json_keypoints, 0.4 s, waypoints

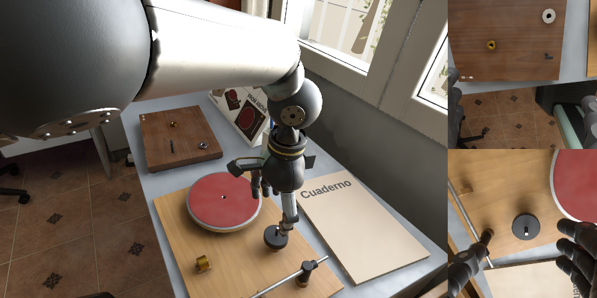R 644 -15 164, -1 0 -100, 0 100 0, 77, tips 0 -50 145, 23 45 146, 0 45 146, -23 45 146. L 456 434 278, 0 0 -100, 0 -100 0, 126, tips 0 76 145, 23 -74 147, 0 -74 147, -23 -74 147. Base. Camera 470 -330 592, 17 76 -63, 97 -23 0
{"right": {"points": [645.7, -14.2, 284.1, 644.4, -63.3, 164.2, 644.5, 34.0, 163.9], "thumb": [0.0, -49.9, 145.3], "index": [23.0, 45.1, 146.5], "middle": [0.0, 45.1, 146.5], "ring": [-23.0, 45.1, 146.5]}, "left": {"points": [456.0, 433.7, 397.8, 455.8, 360.5, 277.9, 455.8, 506.6, 277.7], "thumb": [0.0, 75.7, 144.9], "index": [23.0, -74.1, 146.5], "middle": [0.0, -74.1, 146.5], "ring": [-23.0, -74.1, 146.5]}, "base": [0.0, 0.0, 0.000]}

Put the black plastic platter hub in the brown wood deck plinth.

{"right": {"points": [661.3, -11.2, 233.1, 661.2, -60.8, 113.2, 661.2, 38.0, 113.0], "thumb": [0.0, -48.9, 145.3], "index": [23.0, 47.6, 146.5], "middle": [0.0, 47.6, 146.5], "ring": [-23.0, 47.6, 146.5]}, "left": {"points": [455.8, 433.4, 397.9, 455.7, 360.2, 278.0, 455.7, 506.3, 277.8]}}
